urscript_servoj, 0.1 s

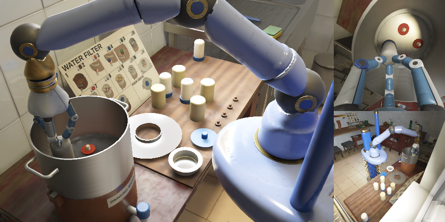R joints -42 44 12 63 -9 73 -148, 448 432 272, 1 0 -100, -93 -36 -1, 15, tips 0 -16 147, 14 8 146, -13 7 146. Torso joints 584. Base. Camera -144 671 805, 54 -57 -62, -73 -68 -1
servoj([-0.7272, 0.7758, 0.2129, 1.0972, -0.1578, 1.2786, -2.5845])
rq_move(227)
set_thumb([0.000, -0.016, 0.147])
set_index([0.014, 0.008, 0.146])
set_middle([-0.013, 0.007, 0.146])
set_torso([0.584])
set_base([0.000, 0.000, 0.0000])

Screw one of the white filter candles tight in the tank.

servoj([-0.7520, 0.7844, 0.1627, 1.0928, -0.1215, 1.2776, -2.3469])
rq_move(226)
set_thumb([0.000, -0.016, 0.146])
set_index([0.013, 0.008, 0.147])
set_middle([-0.014, 0.008, 0.146])
set_base([0.000, 0.000, -0.0001])
